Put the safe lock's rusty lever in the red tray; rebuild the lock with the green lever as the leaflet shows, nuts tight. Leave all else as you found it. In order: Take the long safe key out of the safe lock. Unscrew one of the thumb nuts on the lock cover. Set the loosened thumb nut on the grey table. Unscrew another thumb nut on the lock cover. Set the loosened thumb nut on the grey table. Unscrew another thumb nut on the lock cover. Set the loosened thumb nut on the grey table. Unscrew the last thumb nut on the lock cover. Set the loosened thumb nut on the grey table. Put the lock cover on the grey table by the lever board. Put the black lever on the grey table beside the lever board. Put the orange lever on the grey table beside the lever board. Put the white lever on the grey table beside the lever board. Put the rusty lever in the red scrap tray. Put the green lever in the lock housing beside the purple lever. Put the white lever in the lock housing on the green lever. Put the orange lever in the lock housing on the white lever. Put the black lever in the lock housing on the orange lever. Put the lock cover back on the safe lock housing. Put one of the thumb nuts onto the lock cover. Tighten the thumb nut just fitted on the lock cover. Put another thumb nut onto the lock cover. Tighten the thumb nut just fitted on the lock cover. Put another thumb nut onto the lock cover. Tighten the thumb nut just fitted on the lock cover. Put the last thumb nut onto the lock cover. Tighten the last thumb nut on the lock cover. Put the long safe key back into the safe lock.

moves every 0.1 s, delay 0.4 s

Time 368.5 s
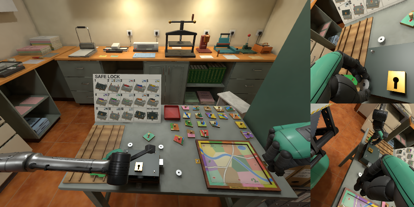C537 R573579289500600500400500508000t515559618i522544622m505540620r490542557l479542551e620574224 L467629315501600500561500420017t513470624i524439625m507437624r490457556l478458551e399565284 E506534

hold
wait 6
Lt504487496
hold
hold
Lt503491498i499504499
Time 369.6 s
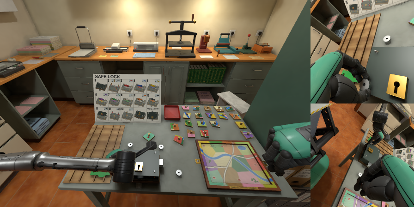C537 R573579289500600500400500508000t515559618i522544622m505540620r490542557l479542551e620574224 L467629315500600501564500423017t514470624i524439625m507437625r490457556l478458551e400565285 E506534

Lt500497500i500501500m500501500
Lt499501500i500499500m500499500
Lt500501500m500498500
Lt500501500i500498500m500497500
Lt500502500i500497500m500497500
Lt500505500i500493500m500494500r500501501l500501501
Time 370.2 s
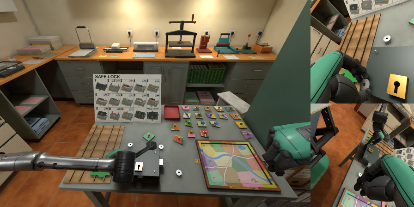C537 R573579289500600500400500508000t515559618i522544622m505540620r490542557l479542551e620574224 L467629315500600501564500423018t515471625i524439626m507438625r490457556l478458551e400565285 E506534

Lt500507500i500492500m500494500r500502504
Lt501503500r500501504l501502505
Lr500501507l500501503
L500500500500501500500i499499500l501501506
L500500500500508500500r500501505
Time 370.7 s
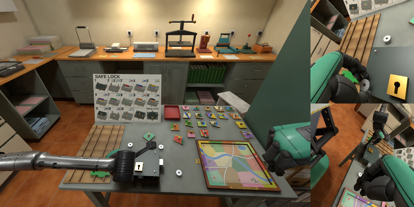C537 R573579289500600500400500508000t515559618i522544622m505540620r490542557l479542551e620574224 L467629315500600500564500423029t514476625i524433625m507432625r490458557l478458551e400565285 E506534

L500500500500517500500r500500502l501501504
L500500500500530500500r500500501
L500500499500541500500e470476478
L500499499500547499500e467472472
L500498499500549499500e469473469
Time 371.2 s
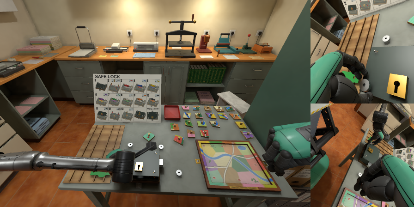C537 R573579289500600500400500508000t515559618i522544622m505540620r490542557l479542551e620574224 L467630315500600500557500418034t515478625i523429625m507429625r490460565l479460558e398564283 E506534

L500500499500549500500
L500499500500548499500
L500499500499545499500
L500499500500542499500e493483491
L500499500500538499500
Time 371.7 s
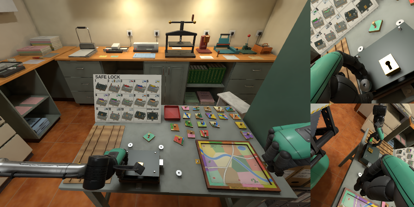C537 R573579289500600500400500508000t515559618i522544622m505540620r490542557l479542551e620574224 L467630315499600500484499401034t515478625i523428625m507429625r490460566l479461559e384552270 E506534

L499499501500534499500
L500500501500532499500
L500499501500531499500
L500499501499532500500
L500499501499533500500
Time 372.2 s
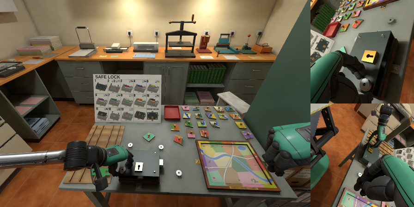C537 R573580289500600500400500508000t515559618i522544622m505540620r490542557l479542551e620574224 L467630315499600500420499440034t515478625i523428625m507429625r490460566l479461559e380545266 E506534

L501499500500537499500
L501500500500543499500
L500500500500548500500
L501499500500549500500
L501499500499549500500e529504532
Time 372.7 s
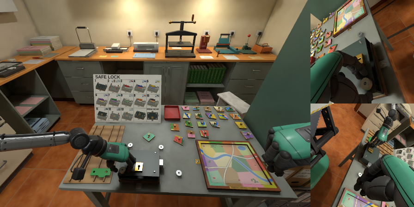C537 R573580289500600500400500508000t515559618i522544622m505540620r490542557l479542551e620574224 L467630316499600500400499495034t515478625i523428625m507429625r490460566l479461559e384544273 E506534

L500500500499549500500e532501532
L500500500500549501500e533501529
L500500500501549501500e534501525
L500500500501549501500e533499522
L499500500500548501500e532498519
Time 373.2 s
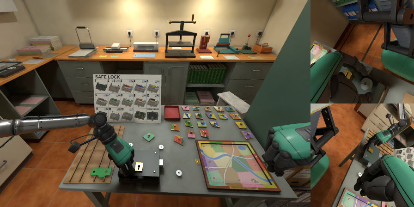C537 R573579289500600500400500508000t515559618i522544622m505540620r490542557l479542551e620574224 L468629315501600500431500572034t515478625i523428625m507429625r490460566l479461559e397547288 E506534

L499501500500548501500e529497517
L500500501501549501500e526495514
L500501501501549501500e523495511
L500499501501549501500e520492508
L499500499501543501500t500497500i500502500m500501500e514492506
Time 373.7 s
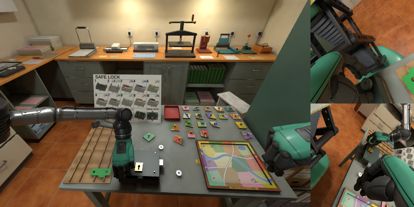C537 R573580289500600500400500508000t515559618i522544622m505540620r490542557l479542551e620574224 L468630315501600500512500599034t515478625i523428625m507429625r490460566l479461559e413547299 E506534

L499500500501531501500t500492498i500504499m499503499r500500499l500500499
L499501500501518501500t500498500i500501500m500501500r500500501l499500500
Lt500502500l500500501
Lr500500501l500500501
L500499500500500500500
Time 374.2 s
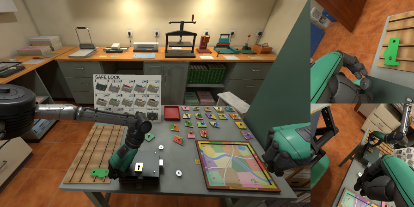C537 R573580289500600500400500508000t515559618i522544622m505540620r490542557l479542551e620574224 L467630315501600499581500558032t515476624i523430625m507429625r490460566l479461559e421543303 E506534

Lt500496500i500505500m500505500
hold
L500500500t500496500i500505500m500505500
Lt500496500i500505500m500505500
Li500505500m499500500
